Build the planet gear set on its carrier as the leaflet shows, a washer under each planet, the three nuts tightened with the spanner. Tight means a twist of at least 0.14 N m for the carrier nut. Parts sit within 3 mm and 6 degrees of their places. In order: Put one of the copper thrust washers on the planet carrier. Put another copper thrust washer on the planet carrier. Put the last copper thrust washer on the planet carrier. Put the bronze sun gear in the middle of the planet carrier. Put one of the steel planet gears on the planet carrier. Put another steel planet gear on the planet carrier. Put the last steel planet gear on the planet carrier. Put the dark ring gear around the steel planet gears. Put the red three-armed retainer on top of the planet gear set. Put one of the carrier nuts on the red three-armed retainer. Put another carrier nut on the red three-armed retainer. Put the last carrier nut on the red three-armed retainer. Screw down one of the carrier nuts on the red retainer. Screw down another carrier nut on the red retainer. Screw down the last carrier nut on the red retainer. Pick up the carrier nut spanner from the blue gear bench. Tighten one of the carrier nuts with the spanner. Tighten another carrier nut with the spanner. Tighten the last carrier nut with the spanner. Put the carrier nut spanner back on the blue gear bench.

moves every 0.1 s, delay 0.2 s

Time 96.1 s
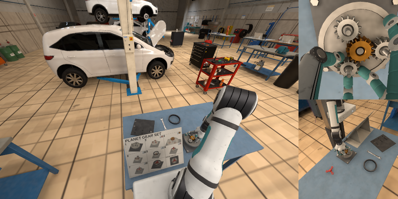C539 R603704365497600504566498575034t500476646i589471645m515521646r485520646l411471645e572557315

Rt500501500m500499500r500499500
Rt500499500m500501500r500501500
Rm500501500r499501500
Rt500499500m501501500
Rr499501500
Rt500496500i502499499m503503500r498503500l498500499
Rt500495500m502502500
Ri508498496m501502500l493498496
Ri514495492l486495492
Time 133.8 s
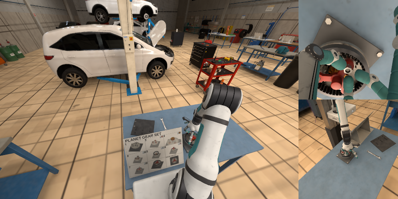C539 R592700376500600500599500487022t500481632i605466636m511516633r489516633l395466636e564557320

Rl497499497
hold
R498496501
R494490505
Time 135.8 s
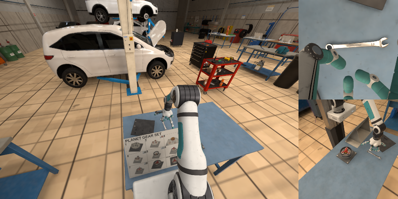C539 R537696412501600499572500569023t500480632i613464629m512516633r489516633l388464629e539566334

R447500516r499501500
R446500514
R445503511
R446507507
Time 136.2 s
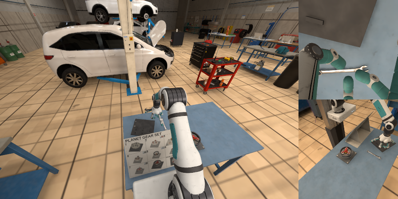C539 R513696420501600499572500569024t500480632i613464629m512516633r488516633l388464629e528572338

R446511503
R446515501
R447517498
R448517495
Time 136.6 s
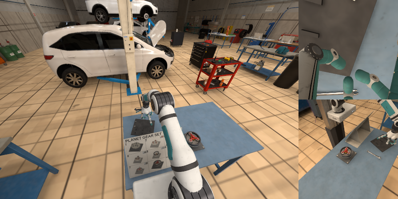C539 R489700423501600499572500569024t500480632i613464629m512516633r488517633l388464629e516581341

R455516495501500501500
R466515496
R479513497
R492510498
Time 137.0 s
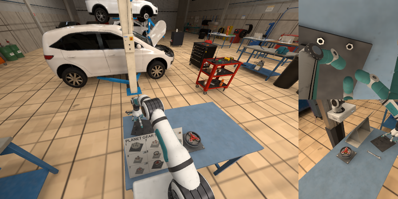C539 R468708422501600500572500569024t500480632i613464629m512516633r488517633l388464629e505591342

R499506499
hold
hold
hold
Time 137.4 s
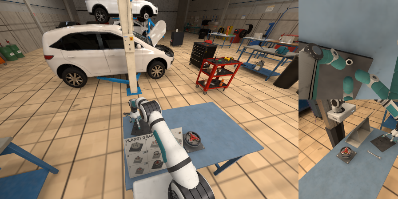C539 R463713421500600500572500569024t500480632i613464629m512516633r488517633l388464629e501596342

hold
hold
R502498499
R503498499
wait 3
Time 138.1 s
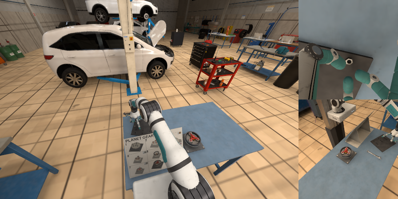C539 R464712421500600500572500569024t500480632i613464629m512516633r488517633l388464629e502596342

R499504500500496500500
R498509500500492500500
R499511500500492500500
R501510499
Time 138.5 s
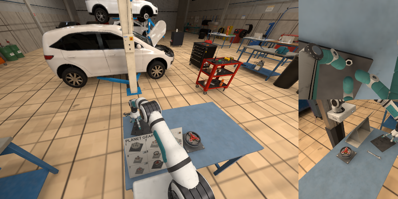C539 R463714421500600500568500573024t500480632i613464629m512516633r488517633l388464629e501598343

R502507499
R502505500500499500500
hold
hold
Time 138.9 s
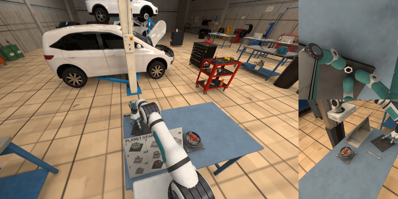C539 R463718422500600500565500576024t500480632i613464629m512516633r488517633l388464629e501601344

hold
Rt500503500m498497500r502497500
Rt500505500m497496500r503496500
Rm497496500r503496500
Rt500505500m497496500r503496500
